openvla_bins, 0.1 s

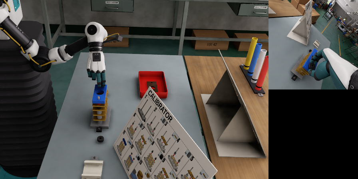R -146 -30 1260, -3 81 58, 12 58 -81, 20, tips 14 28 124, 24 63 125, 6 64 125, -10 43 56, -22 41 51. Base. Camera 1683, 3 -81 -58

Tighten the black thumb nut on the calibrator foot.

128 128 128 128 115 119 63 128 126 128 128 130 128 128 130 128 128 128 128 128 128 128 128 128 128
